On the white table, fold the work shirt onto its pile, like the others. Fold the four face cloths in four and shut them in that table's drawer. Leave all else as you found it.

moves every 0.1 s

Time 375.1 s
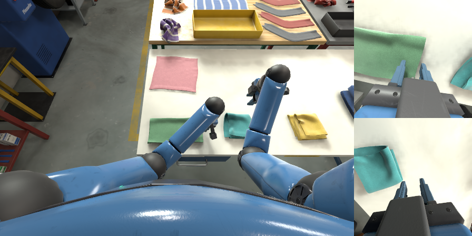C562 R589668364500598521504479598036e566644283 L528690334489599504599511499039e477641276 E500562

L500510499
L500507499
L500504500
L500501500
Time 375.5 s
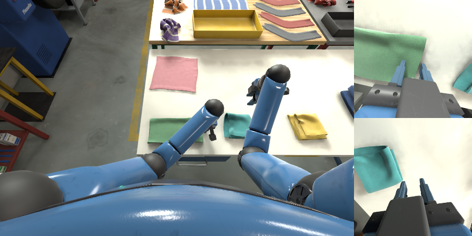C562 R589668364500598521504479598036e566644283 L528693333489599504599511499039e477641276 E500562

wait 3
L499501500
hold
L500501500
hold
L500501500
L500502500500500500480
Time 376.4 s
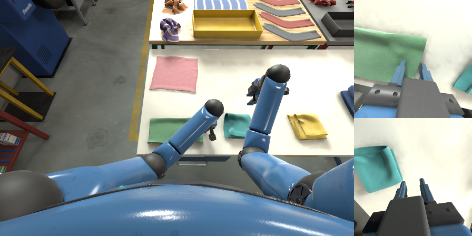C562 R589668364500598521504479598036e566644283 L528694333489599504599511499039e477642276 E500562

hold
hold
hold
hold
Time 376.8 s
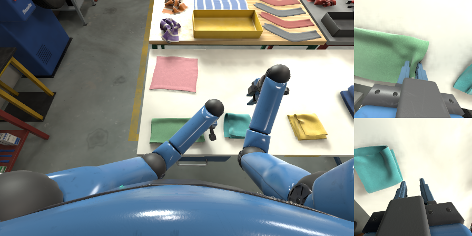C562 R589668364500598521504479598036e566644283 L528693334489599504599511499020e477641276 E500562

hold
L500502500499501499490
L500502500499501500490
L500503499500500500493
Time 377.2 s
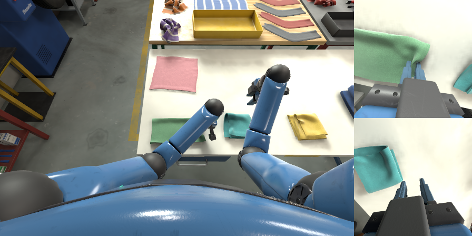C562 R589668364500598521504479598036e566644283 L528693334489599504599511498013e477641276 E500562

L500502499500500500493
L500502500500500500493
L500503500
L500503500500500499495
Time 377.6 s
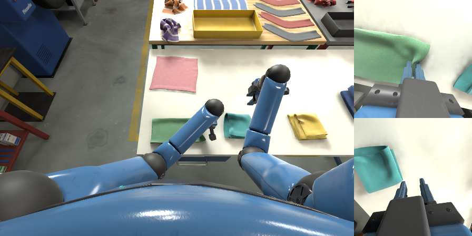C562 R589668364500598521504479598036e566644283 L528693334489599504599511499011e477641276 E500562

L500503500500500499495
L500503500500500500495
hold
hold
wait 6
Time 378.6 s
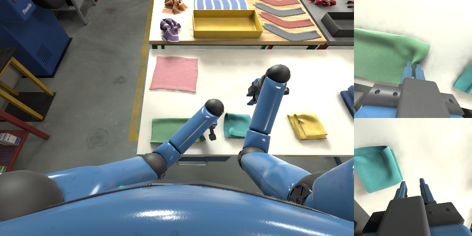C562 R589668364500598521504479598036e566644283 L528693334489599504599511499011e477641276 E500562

L499495500500500499500
L497489500500500498500
L493483500501500497500
L490477499501500497500
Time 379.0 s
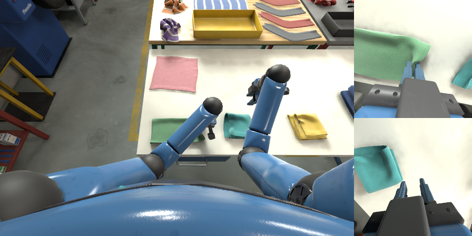C562 R589669364500598521504479598036e565644283 L526689333492600505600508499010e475642275 E500562

L488476499502500497500
L486478499503500496500
L483480500505499495500
L480482499506499495500
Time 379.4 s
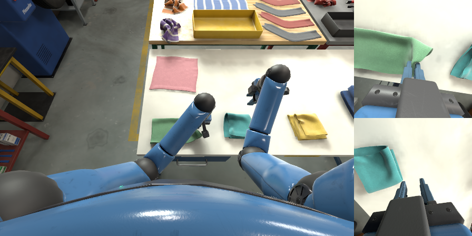C562 R589668364500598521504479598036e566644283 L520679333498599510600502500010e470646272 E500562

L478484499505499495500
L476487499505499494500
L475489499504500494500
L475491499502500495500
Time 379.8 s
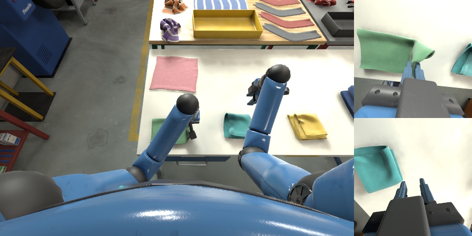C562 R589668364500598521504479598036e566644283 L510673333507598517600493500010e461649266 E500562

L475493499502499495500
L474495500502499494500
L473497500501500494500
L473500499499500495500
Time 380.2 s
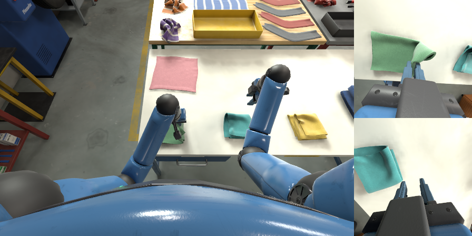C562 R589668364500598521504479598036e566644283 L499670332515597520599485501010e453652260 E500562

L474502498498500495500
L474503499498500495500
L474505499498500494500
L475507499498500494500
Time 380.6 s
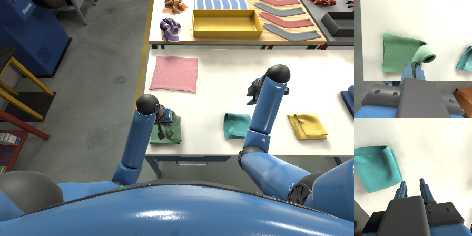C562 R589668364500598521504479598036e566644283 L486672332524596517597475501011e448653255 E500562

L475510499498500494500
L476514499497501494500
L480517499497501494500
L484519500497501495500
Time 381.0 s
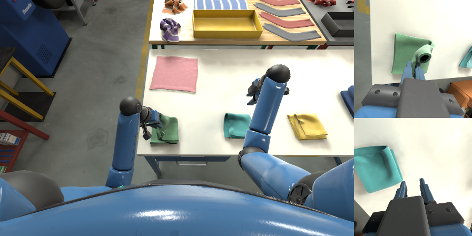C562 R589668364500598521504479598036e566644283 L476678332534593513594466501011e446653251 E500562

L487522500497501495500
L489523499496501495500
L493520499497500497500
L497515500498500498500
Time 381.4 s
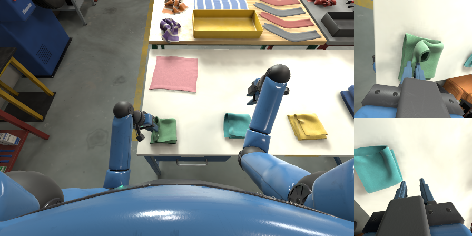C562 R589668364500598521504479598036e566644283 L471687331540591507591460502011e445653249 E500562

L498508500
hold
hold
L501500500
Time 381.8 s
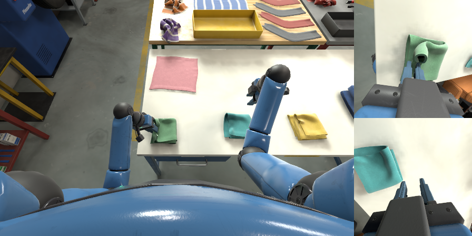C562 R589668364500598521504479598036e566644283 L471689331541591507591459502011e445653250 E500562

hold
L504499500
L506497500501500501514
L504496501501500504500
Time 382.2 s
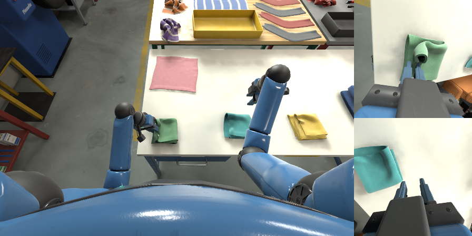C562 R589668364500598521504479598036e566644283 L472689331540591507591459502011e445653249 E500562

L501497500500500508513
L499498499500500511500
L497499499500499511500
L494499497501499511500
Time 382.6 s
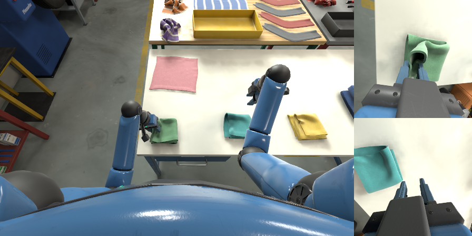C562 R589668364500598521504479598036e566644283 L472688331528596507596471502025e446653251 E500562

L490499495501500512500
L487499494501500512500
L486499495501499511505
L485500495501499509500
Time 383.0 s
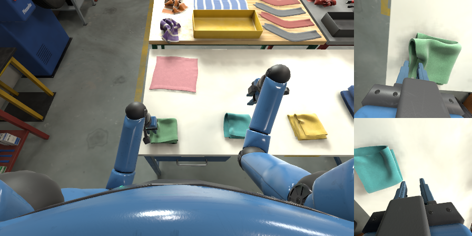C562 R589668364500598521504479598036e566644283 L467688329509599509600491503024e446653249 E500562

L484500495501500507500
L483499495500500505497
L483499496500500505500
L485498498501502505500
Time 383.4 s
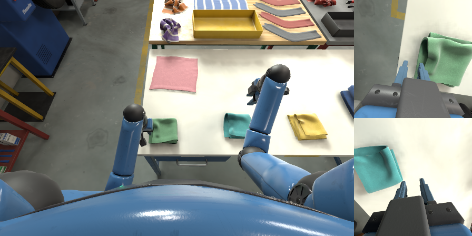C562 R589668364500598521504479598036e566644283 L459687327500600510600500503029e445653246 E500562

L487497499502504504500
L489495501502506503500
L491493503502508502500
L492490504502509501500
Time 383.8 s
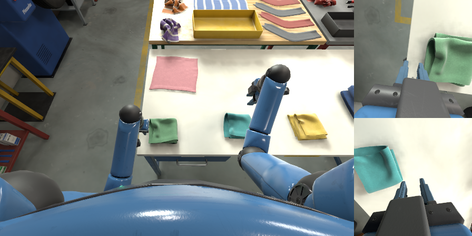C562 R589668364500598521504479598036e566644283 L454685328496599513600505494026e445653245 E500562

L492487505502510501503
L493485507502510502500
L495484507502509502504
L497486507501507501500
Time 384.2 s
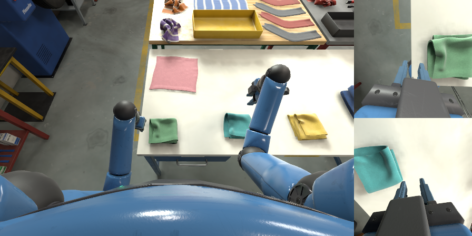C562 R589668364500598521504479598036e566644283 L451679330496599517598507480030e445653248 E500562

L498489505501505501500
L499494503
L500498501500501500500
hold
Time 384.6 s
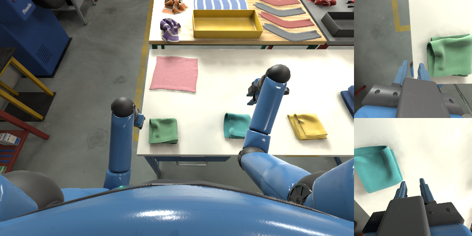C562 R589668364500598521504479598036e566644283 L451676332496598518597508475030e445653250 E500562

hold
R494500503 L501499506500503500500
R486500507499500500500 L502497514499508501504
R478501512 L503496523499512502500
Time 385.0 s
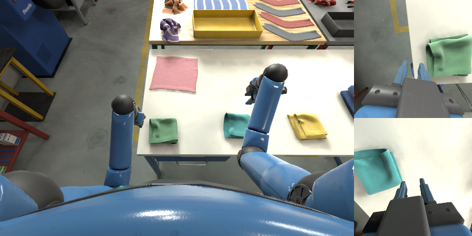C562 R586668366500598520504480598036e565644284 L451675335497598517595508469030e446653254 E500562

R472502516498501501500 L505495529499515502500
R470502517 L505495531499516501500
R470501516498501501500 L505496531499517501500
R469501515 L505496531499517502500
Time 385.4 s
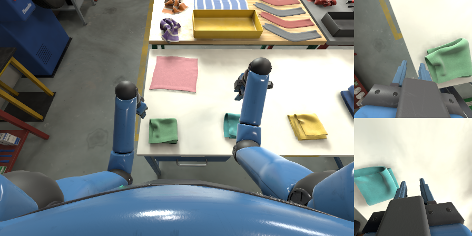C562 R573669373499598518505483598036e561641289 L453674348499599516584510447034e447650267 E500562

R469502515499500502500 L505496531499516502500
R470502516499500502500 L505497531499516502500
R470502516498501501500 L505498531499517502500
R470502515498501501500 L506498531500517501500
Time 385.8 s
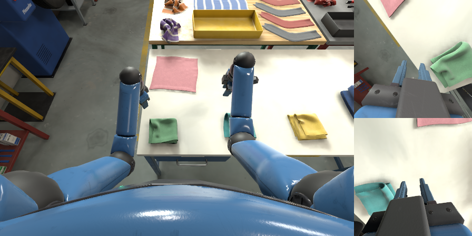C562 R559671380498599515507485599036e556638296 L455673362499599514567511427034e448646281 E500562

R470502515 L505499532500516501500
R470502515499501501500 L505499531499516501500
R469502515498501501500 L505499531499517501500
R469503516499501501500 L505501532500517501500
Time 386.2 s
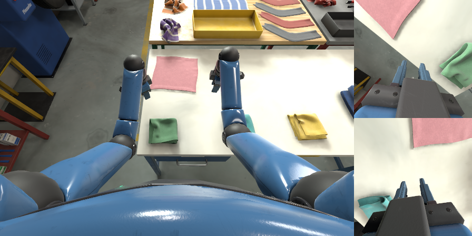C562 R548672386497599513508488599036e551633302 L458672375501599512549510413034e450639294 E500562

R470503516499502501500 L506502532500516500500
R470503515499502501500 L506502531500516500500
R470503515499501501500 L505502532500517500505
R470504515499501501500 L505503532500517500500
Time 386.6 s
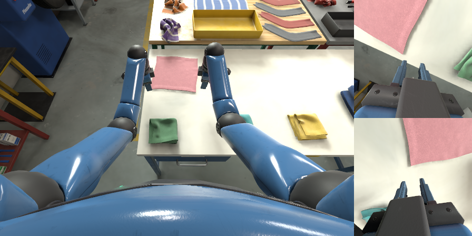C562 R534673393496599511510490599036e545627309 L460674389504599511525509404034e451629306 E500562

R471504515499501501500 L506503531500516501500
R476503512499501501500 L505503525500513501500
R483501509 L503502518500509500497
R491500504 L502500509
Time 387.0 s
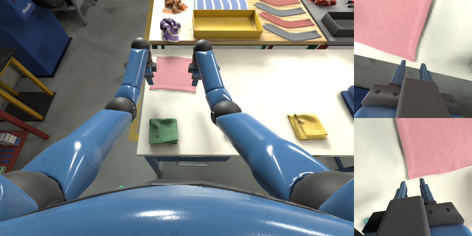C562 R522675399495600509512492599036e540619315 L462675402505600508501508400039e452616317 E500562

hold
L500499499
hold
hold
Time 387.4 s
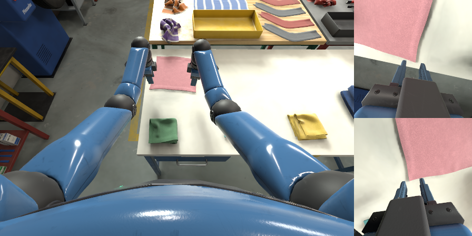C562 R521675399495599509512492599036e539618316 L462675403505599509501509400036e452615318 E500562

hold
hold
R500500500 L500500499
R500505500e500504501 L500505499e500505500
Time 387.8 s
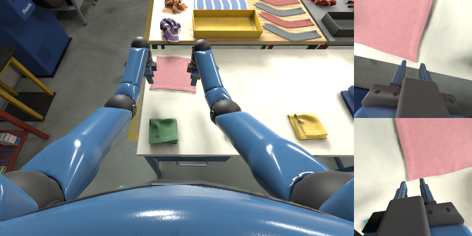C562 R521675399495599509512492599036e539618315 L462675403505599509501509400036e452616318 E500562

R500512500e500512501 L500512500e500512501
R500517500e500518500 L500517500500501500500e500518501
R500515500e500517500 L500516501e500517500
R500509500e500511500 L500509500e500511500
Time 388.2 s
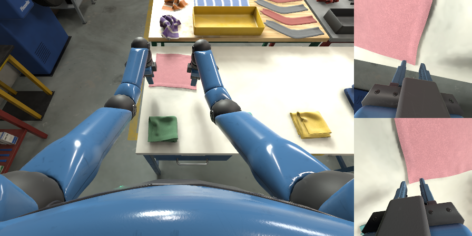C562 R521675399495599509512492599036e539618315 L462676403505600508500508400036e452616318 E500562

hold
hold
L500500499
hold
